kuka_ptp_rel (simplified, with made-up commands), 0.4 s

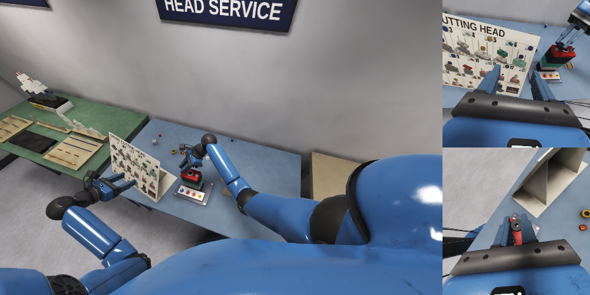R joints -18 21 83 45 -93 107, 517 91 1009, -10 71 -70, 99 14 0, 22. L joints 42 5 110 56 -99 113, 491 341 1061, 61 -55 -57, -67 -74 0, 64. Torso joints 787. Base. Camera 102 -18 1704, 58 -14 -80, -24 -97 0

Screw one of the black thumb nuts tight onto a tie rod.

R: PTP_REL {A1 0.08, A2 -0.12, A3 -0.31, A4 0.00, A5 0.26, A6 -0.36}
R: GRIP(0.2)
